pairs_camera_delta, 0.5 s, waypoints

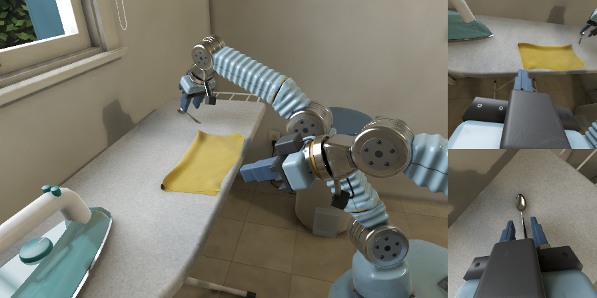R -108 -142 981, -31 50 81, 80 -32 51, 35. L 47 43 551, -76 21 62, 49 -45 75, 0. Camera 1279, -4 -87 -49

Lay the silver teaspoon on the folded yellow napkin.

R: position x=-11 y=+19 z=+29 rotation rx=+0.0 ry=+0.1 rz=-0.1 | L: position x=+0 y=+0 z=+0
